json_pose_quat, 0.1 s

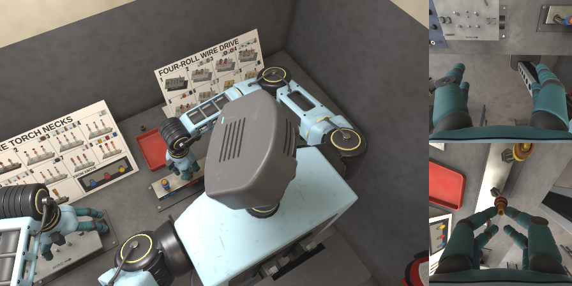R 349 55 157, 0 0 -100, -93 -36 0, 9, tips 19 -11 131, 19 14 131, -19 13 131, -19 -11 131. L 244 375 333, 0 0 -100, 0 -100 0, 112, tips 19 66 131, 19 -66 131, -19 -66 131, -19 66 131. Base. Camera -88 165 1079, 45 -23 -86, -49 -87 -2
{"right": {"position": [0.349, 0.055, 0.157], "rotation": [0.002, 0.826, -0.564, -0.001], "gripper": 0.009, "thumb": [0.019, -0.011, 0.131], "index": [0.019, 0.014, 0.131], "middle": [-0.019, 0.013, 0.131], "ring": [-0.019, -0.011, 0.131]}, "left": {"position": [0.244, 0.375, 0.333], "rotation": [0.001, 1.000, 0.000, -0.001], "gripper": 0.112, "thumb": [0.019, 0.066, 0.131], "index": [0.019, -0.066, 0.131], "middle": [-0.019, -0.066, 0.131], "ring": [-0.019, 0.066, 0.131]}, "base": [0.000, 0.000, 0.000]}

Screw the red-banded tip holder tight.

{"right": {"gripper": 0.005, "index": [0.019, 0.012, 0.131], "middle": [-0.019, 0.009, 0.131], "ring": [-0.019, -0.006, 0.131]}, "left": {"position": [0.244, 0.374, 0.333]}}
